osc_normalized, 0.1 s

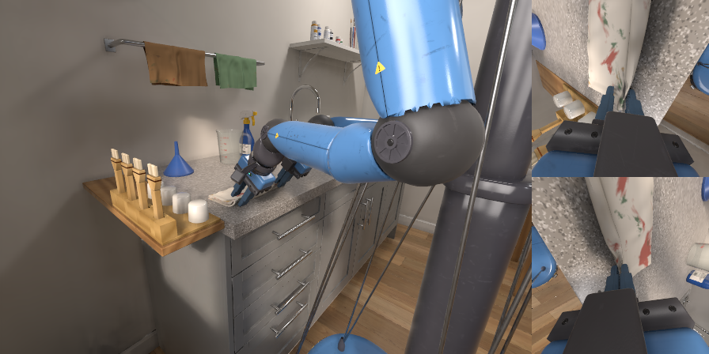R 370 -26 937, 58 1 -81, 81 1 58, 5. L 367 152 937, 58 0 -81, -81 -1 -58, 24. Base. Camera -110 573 1199, 64 -70 -31, -74 -68 1

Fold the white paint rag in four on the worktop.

[0.000, 0.000, 0.000, 0.000, 0.000, 0.000, 0.48, 0.000, 0.000, 0.000, 0.000, 0.000, 0.000, 0.48, 0.000, 0.000, 0.000]
